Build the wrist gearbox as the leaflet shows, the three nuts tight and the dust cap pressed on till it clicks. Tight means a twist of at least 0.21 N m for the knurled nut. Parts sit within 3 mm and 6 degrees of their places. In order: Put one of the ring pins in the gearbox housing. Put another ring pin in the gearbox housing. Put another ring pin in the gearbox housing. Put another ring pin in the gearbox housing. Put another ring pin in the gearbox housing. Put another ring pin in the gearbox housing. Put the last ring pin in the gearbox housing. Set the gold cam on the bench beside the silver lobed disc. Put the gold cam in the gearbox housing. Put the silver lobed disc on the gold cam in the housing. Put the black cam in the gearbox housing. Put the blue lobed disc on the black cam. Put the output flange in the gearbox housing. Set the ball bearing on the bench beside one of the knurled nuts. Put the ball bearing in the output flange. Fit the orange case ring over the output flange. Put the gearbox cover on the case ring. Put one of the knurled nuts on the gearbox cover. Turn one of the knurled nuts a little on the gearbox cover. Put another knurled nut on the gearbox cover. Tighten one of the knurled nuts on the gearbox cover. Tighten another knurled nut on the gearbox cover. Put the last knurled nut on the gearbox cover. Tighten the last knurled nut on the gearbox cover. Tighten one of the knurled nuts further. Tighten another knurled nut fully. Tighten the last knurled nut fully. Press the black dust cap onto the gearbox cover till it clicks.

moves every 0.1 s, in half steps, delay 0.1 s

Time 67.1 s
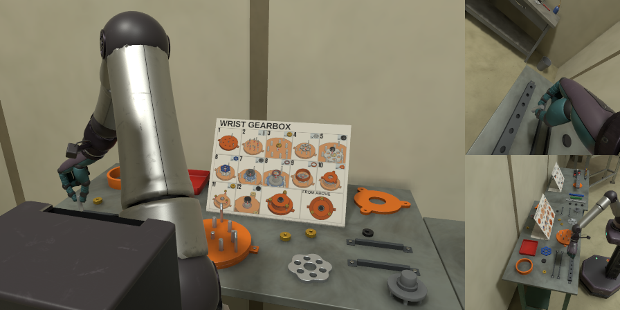C521 R404610460500600500405500531000t515535624i517557625m507544563r490542556l478541551e468509389

R639492469500506500500
R639496469497506499500e557472460
R639500469499506498500e551476461
R639504469500506500500e547480463
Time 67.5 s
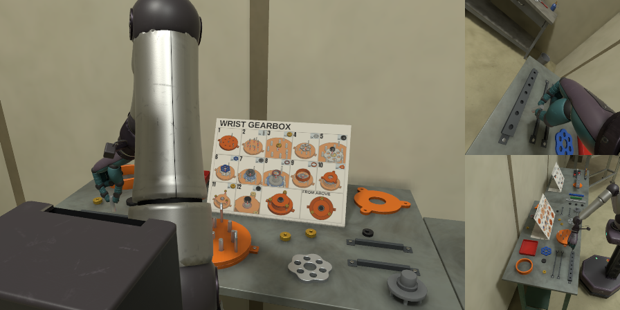C521 R424609456500600501406499534000t515535624i517557625m507544563r490542556l478541551e477505384

R639508469500506500500
R639512469500506500500
R639518469500506500500
R637526470500506500500
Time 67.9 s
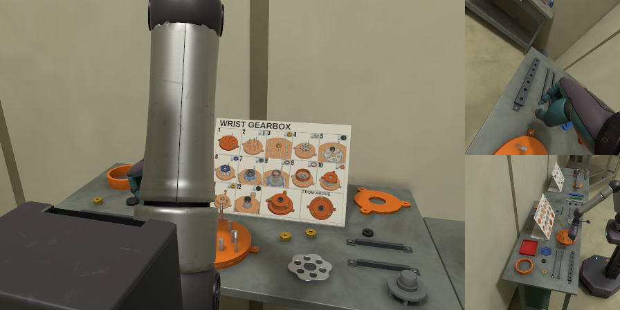C521 R447611452500600501407499537000t515535624i517557625m507544563r490542556l478541551e485502378

R631538470497506499500
R621558472497506499500
R603574476
R573578482
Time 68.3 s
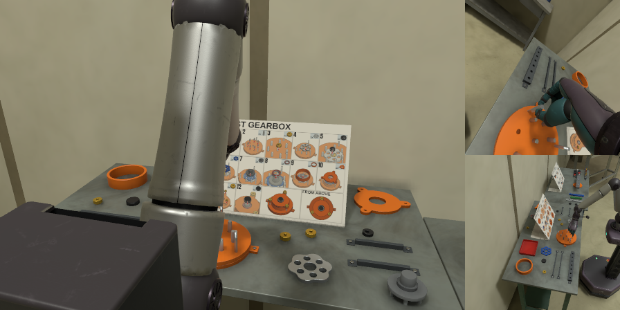C521 R468617447500600500409500541000t515535624i517557625m507544563r490542556l478541551e493502377

R541570489500502500500e532530541
R517546493
R505524496
hold
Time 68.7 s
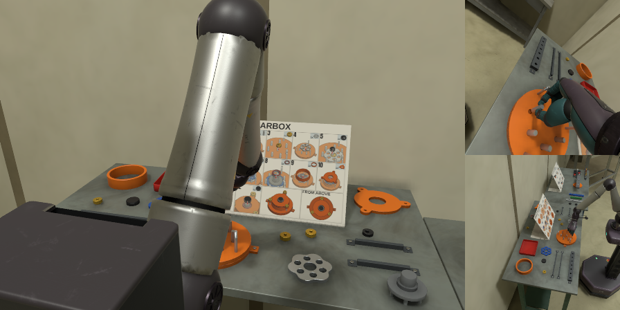C521 R478629445500600500409500542000t515535624i517557625m507544563r490542556l478541551e500508384

hold
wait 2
R500502500
R500506500t502511496m500501500r500501500l500501500
R500510500
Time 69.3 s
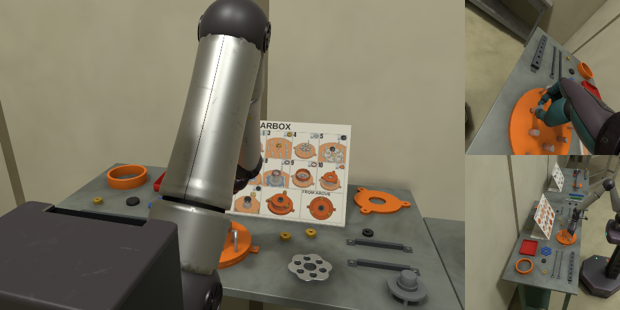C521 R478630445500600500409500542000t515535624i517557625m507544563r490542556l478541551e500508384

R499512498
R501512497
R501512497
R501510497
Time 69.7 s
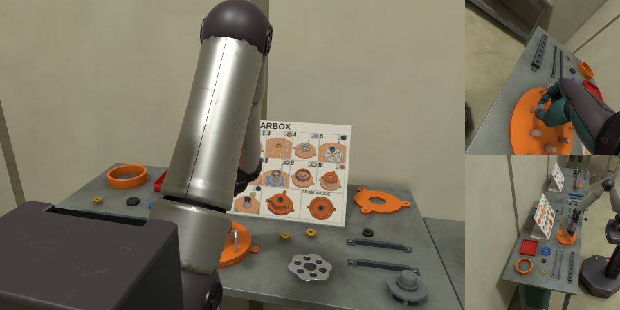C521 R478632445500600500409500542001t516535624i517557625m507545563r490543556l478542551e500509386

R501512497
R501512497
R501512497
hold
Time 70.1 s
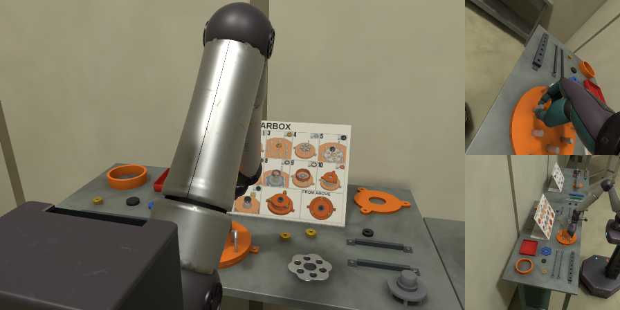C521 R478634445500600500409500542001t516535624i517557625m507545563r490543556l478542551e502510387

hold
hold
hold
Rt501505498i500494498
Rt500499500i500499500
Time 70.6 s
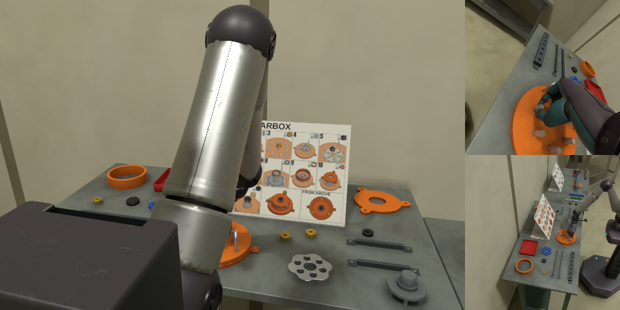C521 R478635445500600500409500542001t516535624i517557625m507545563r490543556l478542551e502511387

Rt500498500i500502500
Rt500497500i500504500
Rt500495500i499508500m500500502r500499502l500499501
Rt500495500m500501504r500499504l501498505
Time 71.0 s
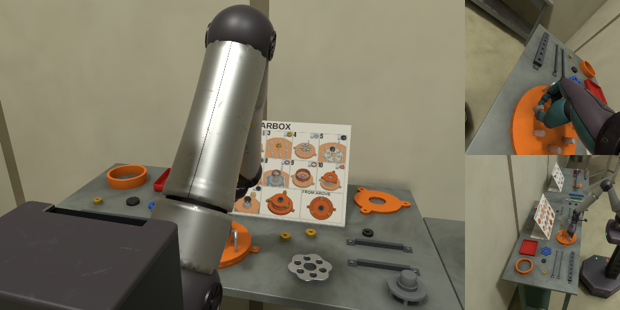C521 R478635445500600500409500542004t516532624i516559625m507545563r490543556l478542551e502511387

Rt499498501i499504500m500500505l500499503
Rm500498508r500499506l501498505
Rm500498506r500499505l501499504
Rr500499505
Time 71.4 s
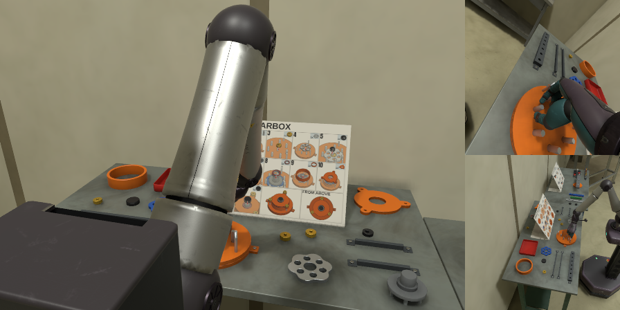C521 R478635445500600500409500542011t515529625i515566626m507544569r490541561l478540555e502511387

Rm499500502r500500502
Rm499500502r500500501l500500501
Rr500500501l500500501
hold
R499494498
R502472499
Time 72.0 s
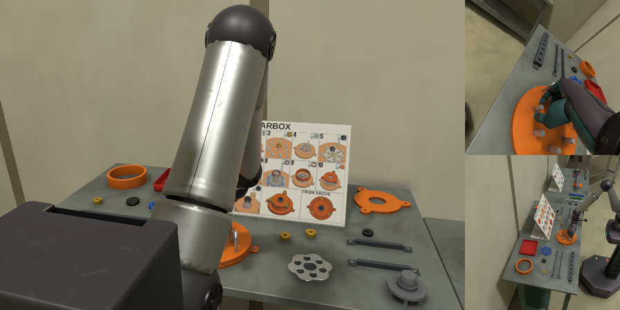C521 R478635445500600500409500542010t515529625i515566626m506543574r490540566l479539559e502511387

R506444499502502499500
R529418501502504499500
R555406502500508500500
R591420505500512500500
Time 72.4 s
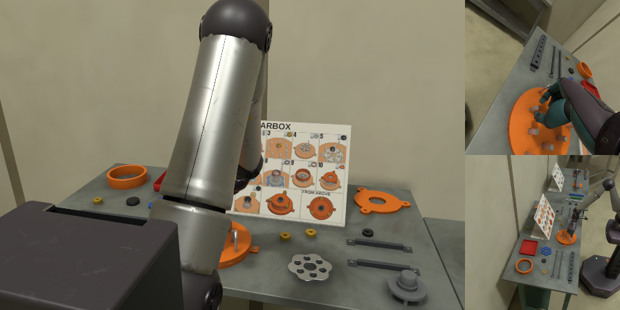C521 R479628446500600501410500543010t515529625i515566626m506543574r490540566l479539559e500507383

R617442509498514501500
R633468511500514500500
R639486510500514500500e536516508
R641494510500514500500e539522516
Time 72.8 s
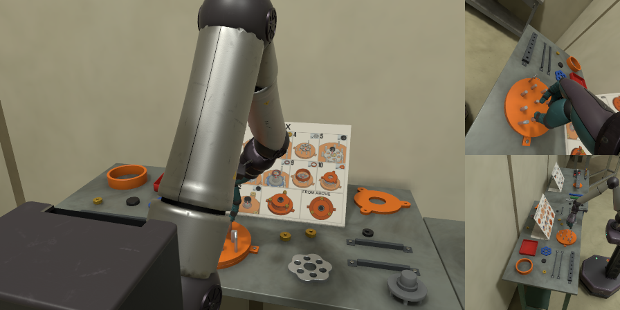C521 R499617448500600500413500550010t515529625i515566626m506543574r490540566l479539559e503505377

R637498509500514500500
R616498507
R591500505500508500500
R554500503
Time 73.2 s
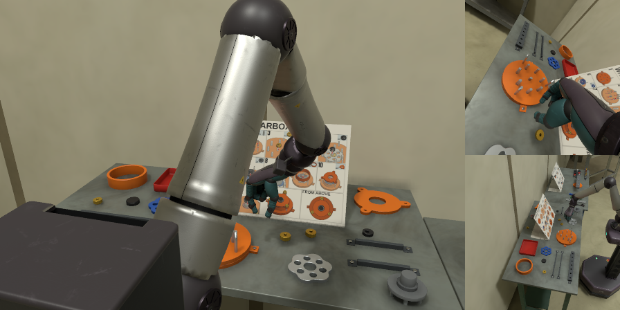C521 R520616449500600500417500556010t515529625i515566626m506543574r490540566l479539559e510509380

R526500500
hold
hold
hold
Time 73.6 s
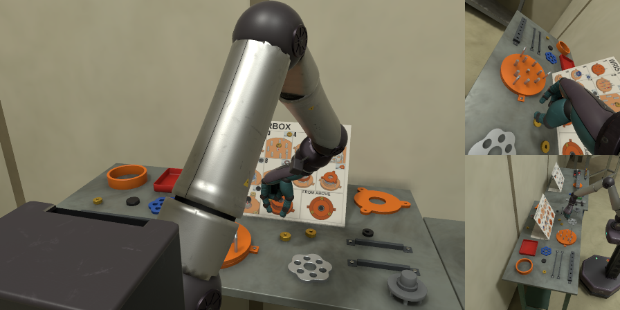C521 R525616450500600500418500557010t515529625i515566626m506543574r490540566l479539559e511510380

Rt500498500i500502500m500500501
Rt500490501i500512502m500501511
R499498498t500476502i502525502m499515535
Rt500466499i506532499m498537546
Rt501469497i507526497m499557537
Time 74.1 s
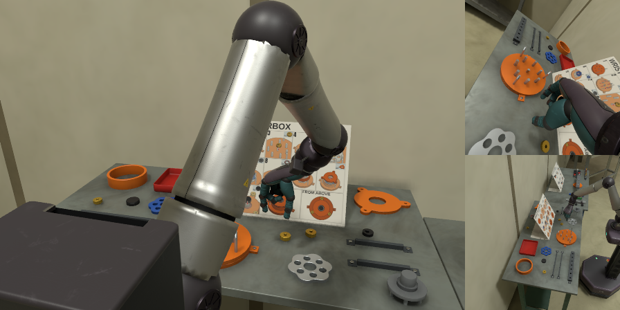C521 R525616450500600500418500557051t515507627i517590628m505556609r490540566l479539559e511510380

Ri506516496m501544516
Rt500492498m502526502
Rm502512499
Ri501503499
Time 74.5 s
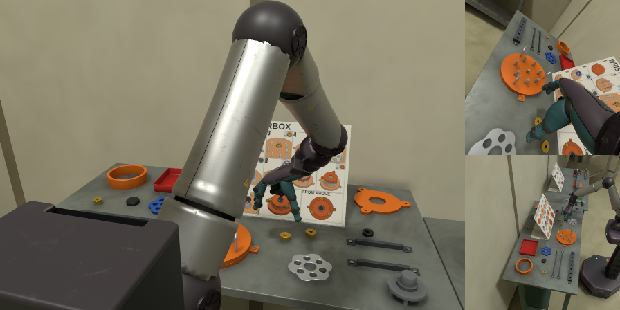C521 R525616450500600500418500557096t515488623i523602625m506603625r490540566l479539559e511510380

hold
R499496498
R499488498e499490503
R499476498e499478503
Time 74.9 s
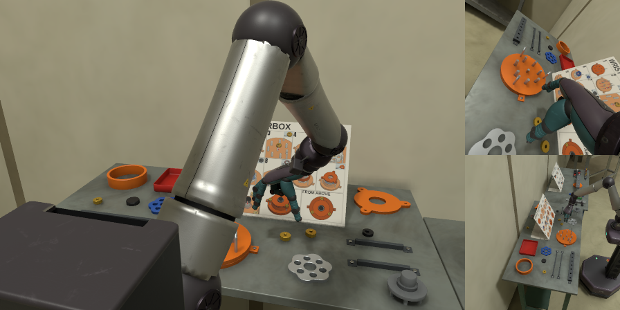C521 R525616450500600500418500557096t515488623i524604625m506606625r490540566l479539559e511510380

R501464497e501464502
R501452497e500454500
R501440497e497446499
R499434498e497442497
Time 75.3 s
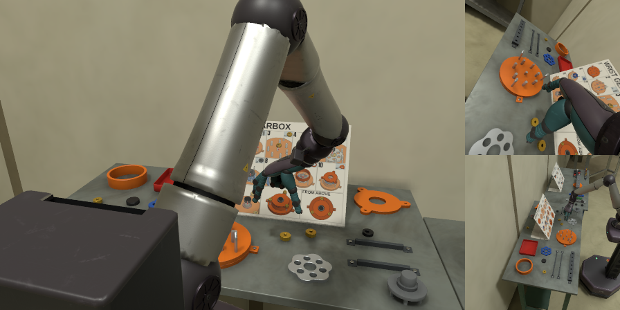C521 R525610450500600500418500557096t515488623i524604625m506606625r490540566l479539559e511505380

R499436498e497442499
R499440498e500444500
R499444498e501446502
R499444498e501446502
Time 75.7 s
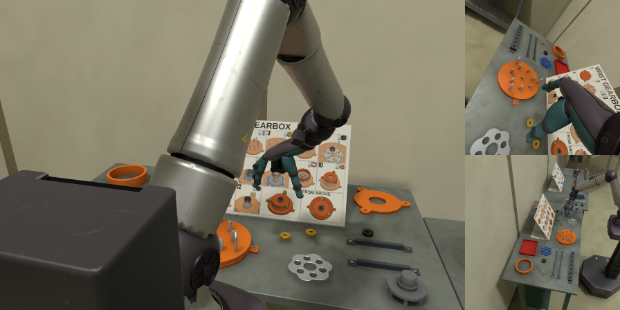C521 R525600450500600500418500557096t515488623i524604625m506607625r490540566l479539559e510495380

R499444498e500446500
R499446498e501448502
R499444498e500448500
R499446498e501448502
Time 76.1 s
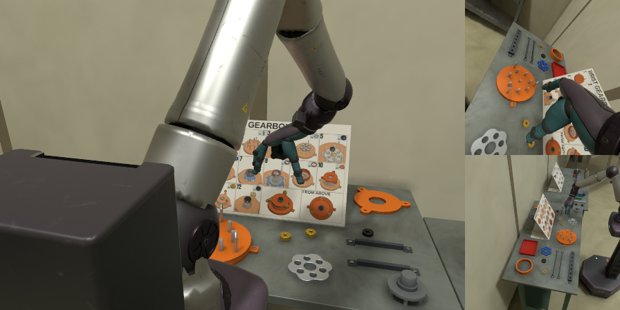C521 R525590450500600500418500557096t515488623i524604625m506607625r490540566l479539559e510486380

R499446498e501448502
R499446498e501448502
R499446498e500448500
R501446497e500448500
